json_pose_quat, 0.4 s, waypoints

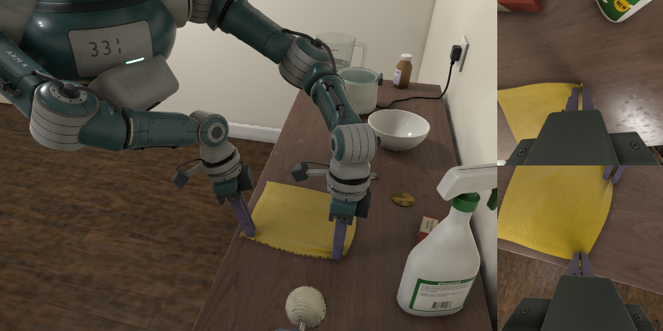R 270 167 817, 18 26 -95, 83 -55 0, 4. L 399 280 815, 0 1 -100, 67 -75 0, 6. Camera 818 -139 1386, -72 40 -56, 49 87 0
{"right": {"position": [0.270, 0.167, 0.817], "rotation": [0.073, -0.870, -0.467, -0.141], "gripper": 0.004}, "left": {"position": [0.399, 0.280, 0.815], "rotation": [0.003, -0.935, -0.356, -0.002], "gripper": 0.006}}

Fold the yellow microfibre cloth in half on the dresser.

{"right": {"position": [0.263, 0.170, 0.814], "rotation": [0.070, -0.871, -0.467, -0.137], "gripper": 0.005}, "left": {"position": [0.394, 0.285, 0.813], "rotation": [0.003, -0.934, -0.356, -0.001], "gripper": 0.005}}
